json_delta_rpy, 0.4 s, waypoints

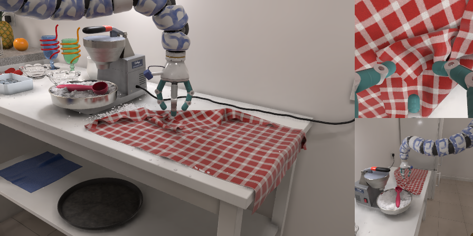R 673 -351 62, 0 0 -100, 84 55 0, 56, tips 0 -36 147, 31 18 147, -31 18 147. Camera -137 -893 406, 78 51 -36, 56 -83 3

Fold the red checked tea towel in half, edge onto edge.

{"arm": {"position": {"x": -6.5, "y": -2.9, "z": -13.2}, "rotation": {"roll": -0.2, "pitch": 0.1, "yaw": -2.6}, "grip": 0.38, "thumb": {"thumb_x": 0.0, "thumb_y": 0.3, "thumb_z": 0.0}, "index": {"index_x": -1.0, "index_y": -0.8, "index_z": 0.0}, "middle": {"middle_x": 0.2, "middle_y": 0.0, "middle_z": 0.1}}}
